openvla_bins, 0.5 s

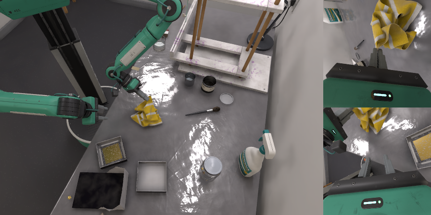R -261 27 933, 35 13 93, 8 98 -17, 34. L -79 -46 1043, 69 61 38, -48 0 88, 2. Camera 948, -1 -52 -86

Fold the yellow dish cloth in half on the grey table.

131 126 129 128 128 128 78 150 120 114 200 124 149 0
